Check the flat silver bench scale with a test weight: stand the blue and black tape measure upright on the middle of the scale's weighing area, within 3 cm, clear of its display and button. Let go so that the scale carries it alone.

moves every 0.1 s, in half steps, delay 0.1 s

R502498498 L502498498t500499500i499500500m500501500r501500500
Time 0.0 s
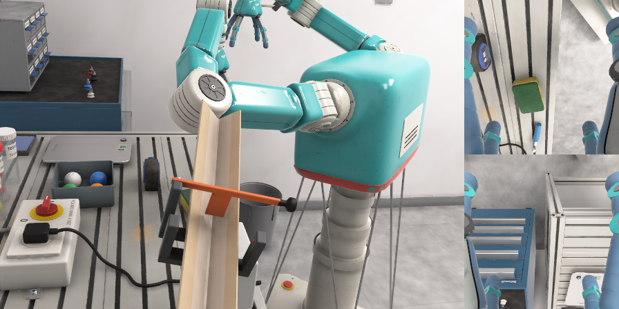C524 R519567614500600500445500416126t500427623i572500623m500572623r428500623e568545656 L496586523500600500555500583126t500573623i573500623m500427623r427500623e494567459

L498498498500502500500t500491500i491500500m500509500r509500500
L495500497500504500500t500488500i488500500m500512500r512500500e508494490
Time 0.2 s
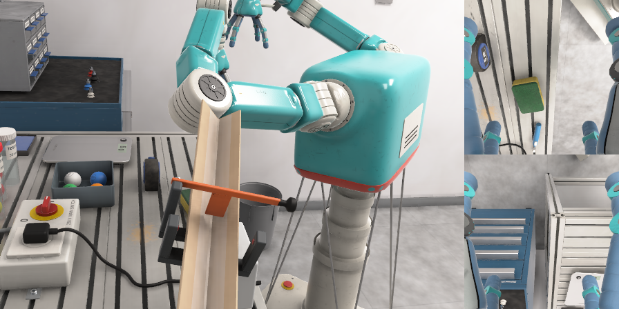C524 R519567614500600500445500416126t500427623i572500623m500572623r428500623e568545656 L496586522500600500556500583126t500570623i570500624m500430624r430500624e494567459

L489504494500508500500t500491500i493500500m500507500r507500500e518484482
L486508489500512500500t500491502i485500503m500515503r515500503e526480475
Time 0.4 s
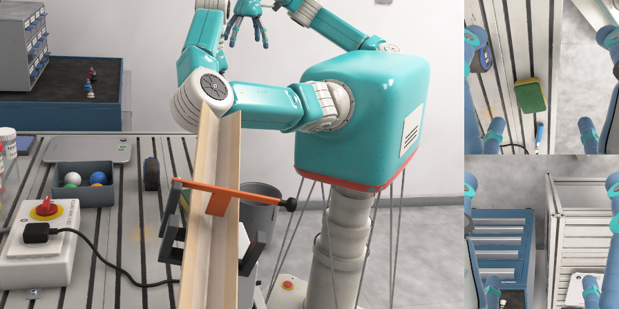C524 R519567614500600500445500416126t500427623i572500623m500572623r428500623e568545656 L495587522500600500558500581110t500562623i562500623m500438623r438500623e496565457

L481512486500516500500t500502500i497500500m500503500r503500500e533474472
L473516482500520500500t500502499e539466472
